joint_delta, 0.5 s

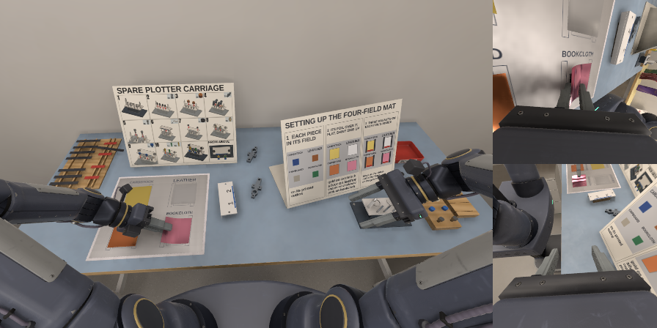R joints 14 7 -30 110 22 85 39, 294 -305 170, -1 73 -68, 100 0 -1, 65. L joints 33 27 0 119 26 51 -52, 339 230 24, 0 -69 -72, 1 -72 69, 16. Torso joints 515. Base. Head -3 50. Camera 49 -4 664, 64 -3 -77, -5 -100 0

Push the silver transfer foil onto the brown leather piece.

R500501500500500500500500 L345430437548353386702500 B500500500
